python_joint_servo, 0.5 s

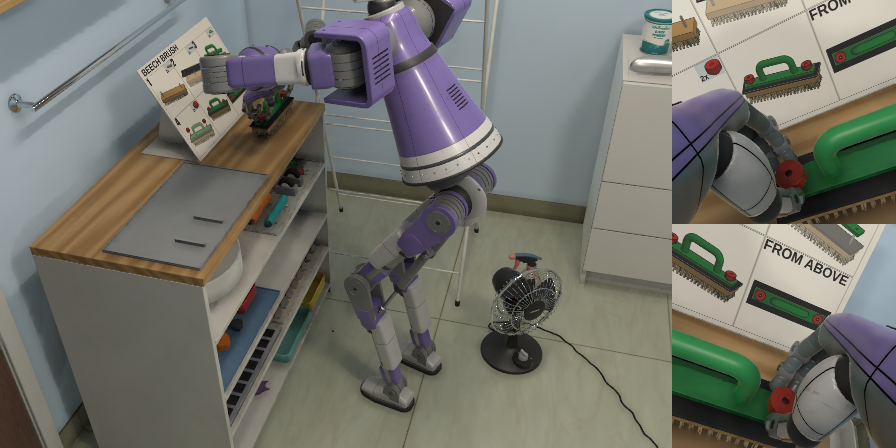R joints 51 30 -26 111 31 -80 31, 528 -129 68, -3 17 -99, 99 13 0, 20, tips 14 29 124, 23 62 125, 6 65 125, -10 40 63. L joints 109 26 -108 116 37 -86 126, 485 28 68, 7 -15 -99, -92 -39 0, 19, tips 16 -30 124, 24 -65 125, 6 -62 125, -10 -40 64. Torso joints 426. Base. Camera -818 1501 1081, 47 -66 -59, -83 -56 -3
right.servo_j([0.897, 0.515, -0.461, 1.938, 0.537, -1.403, 0.549])
right.gripper.move(0.020)
right.move_thumb(0.014, 0.029, 0.124)
right.move_index(0.023, 0.062, 0.125)
right.move_middle(0.006, 0.065, 0.125)
right.move_ring(-0.010, 0.040, 0.063)
left.servo_j([1.903, 0.462, -1.877, 2.021, 0.652, -1.493, 2.192])
left.gripper.move(0.019)
left.move_thumb(0.016, -0.030, 0.124)
left.move_index(0.024, -0.065, 0.125)
left.move_middle(0.006, -0.062, 0.125)
left.move_ring(-0.010, -0.040, 0.064)
torso.move(0.426)
base.move(0.000, 0.000, 0.000)

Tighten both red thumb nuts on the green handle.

right.servo_j([0.887, 0.271, -0.522, 1.955, -0.073, -1.772, 1.161])
right.gripper.move(0.006)
right.move_thumb(0.013, 0.029, 0.124)
right.move_index(0.024, 0.062, 0.125)
right.move_middle(0.006, 0.066, 0.125)
right.move_ring(-0.010, 0.040, 0.061)
left.servo_j([2.035, 0.656, -2.020, 2.000, 0.695, -0.793, 1.488])
left.gripper.move(0.005)
left.move_thumb(0.015, -0.030, 0.124)
left.move_index(0.024, -0.066, 0.125)
left.move_ring(-0.010, -0.040, 0.063)
